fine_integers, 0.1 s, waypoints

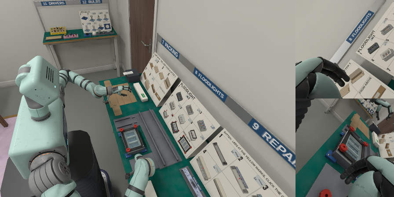R 404 -189 63, 0 0 -100, 18 98 0, 40, tips 13 13 105, 18 66 105, 4 66 105. L 497 292 168, 76 -1 -65, -64 17 -75, 36, tips 12 -15 104, 18 -63 105, 3 -64 105. Base. Camera 268 -573 920, 30 68 -67, 93 -38 4
40375,-18925,6260,2867,31258,50,4035,1280,1284,10472,1792,6572,10524,379,6587,10510,49740,29154,16759,-15321,18279,-7171,3556,1244,-1542,10394,1805,-6309,10482,320,-6407,10510,0,0,0

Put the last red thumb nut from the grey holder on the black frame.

40356,-19029,4965,2811,31259,-25,4062,1285,1259,10472,1790,6520,10526,380,6560,10507,49766,29231,16762,-15264,18309,-7142,3534,1297,-1625,10400,1804,-6267,10477,322,-6368,10506,75,-60,-3
